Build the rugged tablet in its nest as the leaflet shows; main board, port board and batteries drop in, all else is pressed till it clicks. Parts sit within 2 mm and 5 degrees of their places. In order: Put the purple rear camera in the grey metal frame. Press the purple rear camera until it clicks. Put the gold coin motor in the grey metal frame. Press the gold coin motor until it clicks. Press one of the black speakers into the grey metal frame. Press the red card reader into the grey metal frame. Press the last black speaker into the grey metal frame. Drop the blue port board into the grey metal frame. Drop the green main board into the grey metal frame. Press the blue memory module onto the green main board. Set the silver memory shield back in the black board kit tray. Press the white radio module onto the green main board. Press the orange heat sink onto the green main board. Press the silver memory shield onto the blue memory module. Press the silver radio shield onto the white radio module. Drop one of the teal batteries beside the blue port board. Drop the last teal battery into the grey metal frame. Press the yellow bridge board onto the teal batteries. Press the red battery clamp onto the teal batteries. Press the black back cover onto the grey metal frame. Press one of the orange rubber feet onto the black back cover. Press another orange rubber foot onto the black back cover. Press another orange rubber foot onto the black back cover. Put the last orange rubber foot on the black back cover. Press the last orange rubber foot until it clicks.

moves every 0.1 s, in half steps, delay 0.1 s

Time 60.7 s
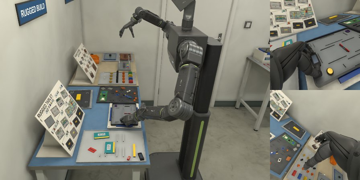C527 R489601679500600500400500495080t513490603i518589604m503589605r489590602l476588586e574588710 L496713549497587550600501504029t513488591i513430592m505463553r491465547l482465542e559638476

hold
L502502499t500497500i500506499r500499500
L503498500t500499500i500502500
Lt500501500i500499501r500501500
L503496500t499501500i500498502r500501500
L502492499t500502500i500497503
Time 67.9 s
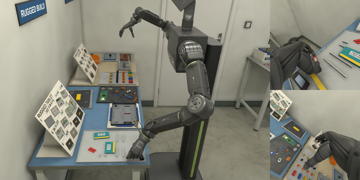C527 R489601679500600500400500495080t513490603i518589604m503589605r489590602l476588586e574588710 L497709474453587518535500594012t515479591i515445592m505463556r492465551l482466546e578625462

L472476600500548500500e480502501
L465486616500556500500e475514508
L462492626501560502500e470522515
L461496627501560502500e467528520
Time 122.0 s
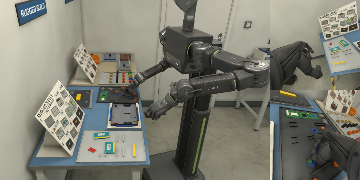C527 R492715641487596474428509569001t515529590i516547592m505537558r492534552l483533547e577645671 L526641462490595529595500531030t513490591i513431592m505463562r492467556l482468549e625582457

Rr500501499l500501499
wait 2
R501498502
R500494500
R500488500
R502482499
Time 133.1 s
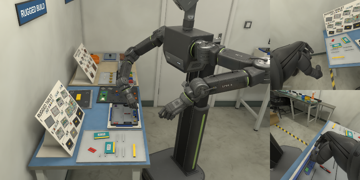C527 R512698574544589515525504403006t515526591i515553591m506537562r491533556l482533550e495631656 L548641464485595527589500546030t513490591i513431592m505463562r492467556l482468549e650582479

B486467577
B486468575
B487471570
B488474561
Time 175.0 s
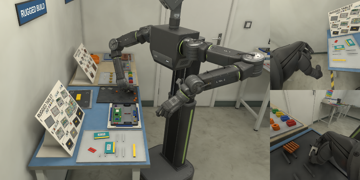C527 R494715666479586547592500540007t515524591i515551593m506537562r492534556l482533550e469617669 L538641466483595526585500553030t513490591i513431592m505463562r492467556l482468549e636583486

Rt500504500
Rt500503500
Rt500503500
hold
Rt499503500
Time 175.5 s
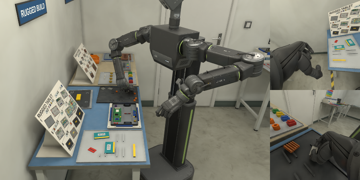C527 R494715666479586547592500540003t515528591i515552592m506537562r492534556l482533550e469617669 L538641466483595526585500553030t513490591i513431592m505463562r492467556l482468549e636582486

Rt499503500
Rt499503500
Rt499504500
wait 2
Rt499490501i500505500
R501500502t498482500i499512499
Rt497477499i498514499
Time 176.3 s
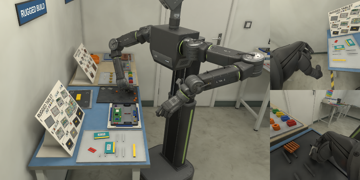C527 R494715666479586547592500540004t515528591i515554592m506537562r492534556l482533550e469617670 L538641466483595526585500553030t513490591i513431592m505463562r492467556l482468549e636582486

R500496500t498482499i499509500
Rt499496499i499503500
R501494502t501502500
R501492502t501505500
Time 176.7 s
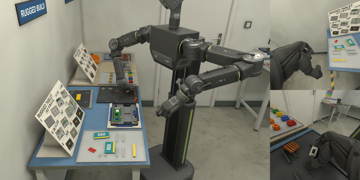C527 R494714665479586547592500540028t513510591i513565591m506537562r492534556l482533550e469616670 L538641466483595526585500553030t513490591i513431592m505463562r492467556l482468549e636582486

R501488502
R501478502
R502468499
R504460486
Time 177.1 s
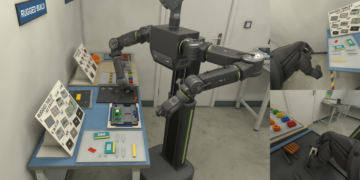C527 R494712665479586547592500540024t514514591i513565591m506537562r492534556l482533550e469614671 L538641466483595526585500553030t513490591i513431592m505463562r492467556l482468549e636582486

R508458475
R509468464
R509480464
R505492472
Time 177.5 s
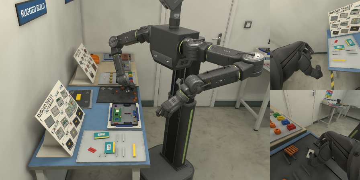C527 R495706662479586547592500540024t514514591i513565591m506537562r492534556l482533550e469613671 L538641466483595526585500553030t513490591i513431592m505463562r492467556l482468549e636583486

R503498482
R502500490
hold
hold
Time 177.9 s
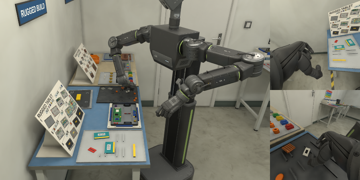C527 R495706658479586547592500540024t514514591i513565591m506537562r492534556l482533550e468614670 L538641466483595526585500553030t513490591i513431592m505463562r492467556l482468549e636582486

hold
R496506511
R491514523500498500500
R487524537
R486530543500496500500
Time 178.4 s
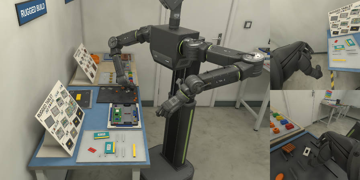C527 R494707660479586547591500541024t514514591i513565591m506537562r492534556l482533550e469614670 L538641466483595526585500553030t513490591i513431592m505463562r492467556l482468549e636582486

R488534536
R492536522e500512487
R496530511
R498522504
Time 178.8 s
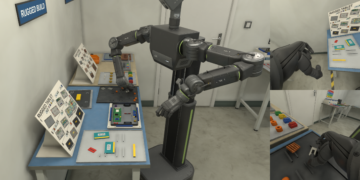C527 R493712665479586547591499542024t514514591i513565591m506537562r492534556l482533550e469615670 L538641466483595526585500553030t513490591i513431592m505463562r492467556l482468549e636582486

R501514502
R501508502
hold
hold
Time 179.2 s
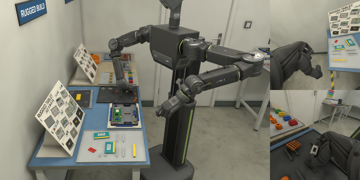C527 R492715665479586547591500542024t514514591i513565591m506537562r492534556l482533550e469616668 L538641466483595526585500553030t513490591i513431592m505463562r492467556l482468549e636582486

hold
R500502500
R500504500i500497501
Rt500503500i501495501
Ri501495500
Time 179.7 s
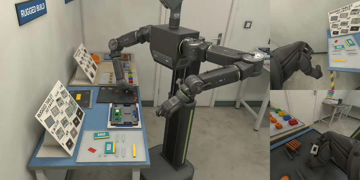C527 R492715665479586547591500542022t514515591i513563592m506537562r492534556l482533550e469617668 L538641466483595526585500553030t513490591i513431592m505463562r492467556l482468549e636582486

R501502502t500503500i501495500
Rt500503500
Ri500499500
Rt501503500
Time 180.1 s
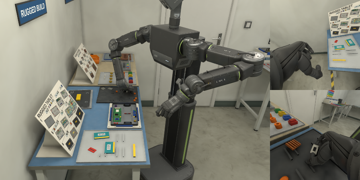C527 R492715665479586547591500542016t514520591i514560592m506537562r492534556l482533550e469617668 L538641466483595526585500553030t513490591i513431592m505463562r492467556l482468549e636582486

Rt501503500
Rt501503500
Rt500503500
Rt500503500
hold
Rt500502500
hold
Rt500502500
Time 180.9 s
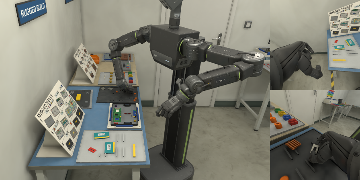C527 R492715665479586547591500542012t515524591i514561592m506537562r492534556l482533550e469617668 L538641466483595526585500553030t513490591i513431592m505463562r492467556l482468549e636582486

hold
hold
hold
R500498500t500501499
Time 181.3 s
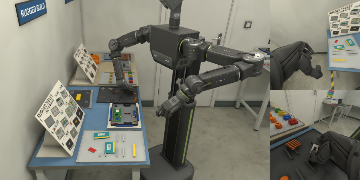C527 R492715665479586547591500542010t515525591i514561592m506537562r492534556l482533550e469617668 L538641466483595526585500553030t513490591i513431592m505463562r492467556l482468549e636582486

R500494500
R500490500t500501500
R500484500i500499499
R500472497500504500500t499498500i500497499
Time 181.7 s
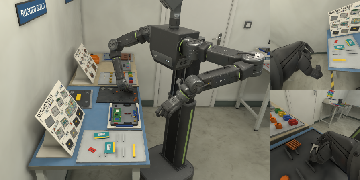C527 R492715665479586547591500542009t515526590i514560592m506537562r492534556l482533550e469616669 L538641466483595526585500553030t513490591i513431592m505463562r492467556l482468549e636582486

R499462493500508500500t500501498i501495498m500500497r500500498l501500498
R496456480497518500500t500498500i500498500m499500500r499500500l501500500
R493458464497528500500t500502500i500496500r500500501
R488466445497542500500i500496501r500500501l500500501
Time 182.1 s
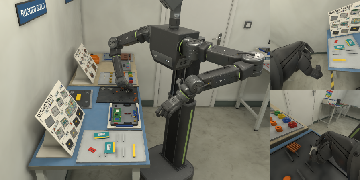C527 R492709663481586547593500537008t515526590i514556591m505537561r491534555l482533549e469612672 L538641466483595526585500553030t513490591i513431592m505463562r492467556l482468549e636582486

R483476430497552500500m500500501
R479488419496558498500t500502500i501495500
R477496414496560498500i501495500
R479498413494562500500i501495500
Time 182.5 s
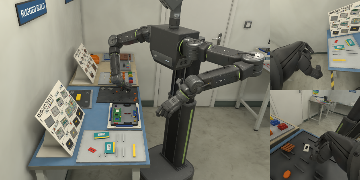C527 R490706652494587549599500512003t514528590i515552592m505537562r492534556l482533550e468611670 L538641466483595526585500553030t513490591i513431592m505463562r492467556l482468549e636582486

R479500413496562501500t500501500i500495500
R479500416496564501500t500502500i500495500
R480500417496564501500t500503500i500495500e494504487
R480500417494564502500t500504500i501495499e495504488
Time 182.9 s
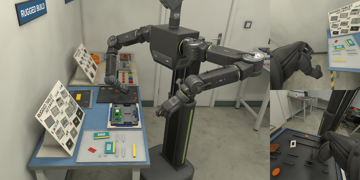C527 R487705639510588547598500479000t515530590i516546592m505537562r492534556l482533550e467613668 L538641466483595526585500553030t513490591i513431592m505463562r492467556l482468549e636582486

R479500419494562502500t500504500e497506490
R479498419494562502500t500504500i500498500e499502496
R480498420494564502500t500504500i500499500
R481498419495564504500t500500499
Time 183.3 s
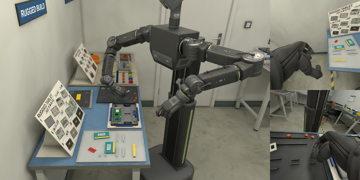C527 R484705626524589539586500448000t514533591i516543592m505537562r492534556l482533550e466614666 L538641466483595526585500553030t513490591i513431592m505463562r492467556l482468549e636582486

R481498419495564504500t501503498i501496497m500500499r500500499l500500499
R481498419495564504500t501504497i501494496m500500497r500500497l500500498
R481498419495564504500i501495497l501500498
R483500420495564504500m500500497l501500498
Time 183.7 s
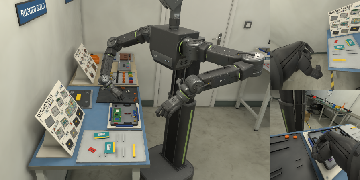C527 R481705613534590528564500423000t515534590i516542591m505537561r492534554l482533549e467615666 L538641466483595526585500553030t513490591i513431592m505463562r492467556l482468549e636582486

R483500420497562505500m500500497r500500498l501501498
R483500420497562505500r500500498l500500498e499504496
R484500422497562505500m500500497r500500498l500500498e496500493
R486504428498558504500r500500498l500500498e497504490
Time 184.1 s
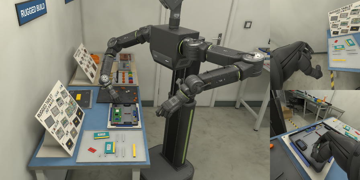C527 R479705600539591515535500406000t515534590i516542591m505537557r492534551l482533546e467616665 L538641466483595526585500553030t513490591i513431592m505463562r492467556l482468549e636582486

R488510437498552504500m500500498r500501498
R493518451498540504500m500501498l500501499
R497526466498528504500r500501499l500501499
R500524482r500501499
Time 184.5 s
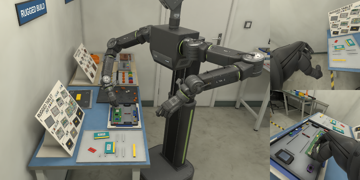C527 R477707590540592504510500400000t515534590i516542591m505537555r492534549l482534545e467618663 L538641466483595526585500553030t513490591i513431592m505463562r492467556l482468549e636582486

R501520492l500501499
hold
hold
hold
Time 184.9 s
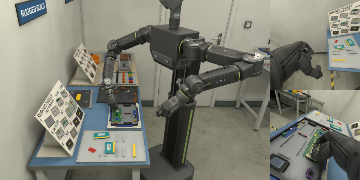C527 R476710588539592502505500400000t515534590i516542591m505538554r492535549l482535544e467619662 L538641466483595526585500553030t513490591i513431592m505463562r492467556l482468549e636582486

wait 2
R501498502
R501492502
R500484503500502500500
R498474513499508498500t500500499i500501499m500499502r500500501l500500501
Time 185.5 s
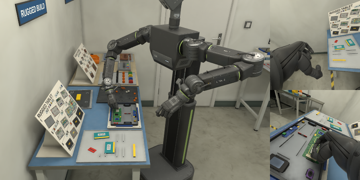C527 R476709588539592502505500400000t515534590i516542591m505538554r492535549l482535544e467619663 L538641466483595526585500553030t513490591i513431592m505463562r492467556l482468549e636582486

R497466524499514498500t499492501i498511500m500499505r500498503l501498503
R495464546500528497500t499486500i497517500m500499507r500499505l500499503
R491470567500542497500i498515501m500499504
R488478588499556496500t500491500m500499503r500500503l500500502
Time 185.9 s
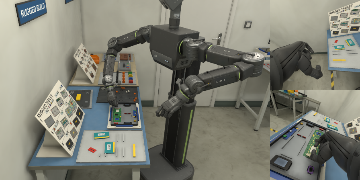C527 R475704593539592497493500400011t514523590i514556591m505536560r492534553l482533547e468614670 L538641466483595526585500553030t513490591i513431592m505463562r492467556l482468549e636582486

R490488603498566494500m500500502
R490492613498570494500r500500502
R492496614498572494500l500500501
R491496604499566496500l500500501
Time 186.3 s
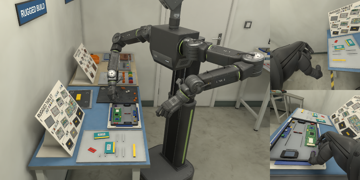C527 R474703608539590482459499409016t514519591i514559592m505536562r492534555l482533548e478609685 L538641466483595526585500553030t513490591i513431592m505463562r492467556l482468549e636582486

R491498591500556497500l500500501
R490500579499548498500l500500501
R491500573499546498500l500500501
R492500575499548498500
